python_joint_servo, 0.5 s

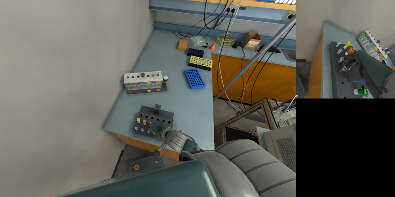R joints -30 39 -27 132 1 -49 20, 275 -95 61, 7 1 -100, 88 47 6, 10, tips 15 33 124, 24 59 125, 6 57 125, -10 41 66, -21 39 59. Torso joints 910. Base. Head -13 58. Camera 117 -19 737, 52 -11 -85, -22 -98 0
arm.servo_j([-0.517, 0.675, -0.472, 2.308, 0.010, -0.846, 0.355])
arm.gripper.move(0.010)
arm.move_thumb(0.015, 0.033, 0.124)
arm.move_index(0.024, 0.059, 0.125)
arm.move_middle(0.006, 0.057, 0.125)
arm.move_ring(-0.010, 0.041, 0.066)
arm.move_little(-0.021, 0.039, 0.059)
torso.move(0.910)
base.move(0.000, 0.000, 0.000)
head.move(-0.221, 1.012)

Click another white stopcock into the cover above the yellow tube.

arm.servo_j([-0.514, 0.685, -0.465, 2.343, 0.022, -0.878, 0.357])
arm.gripper.move(0.000)
arm.move_thumb(0.016, 0.039, 0.123)
arm.move_index(0.023, 0.057, 0.124)
arm.move_middle(0.006, 0.055, 0.124)
arm.move_ring(-0.010, 0.041, 0.062)
arm.move_little(-0.021, 0.039, 0.056)
head.move(-0.222, 1.012)
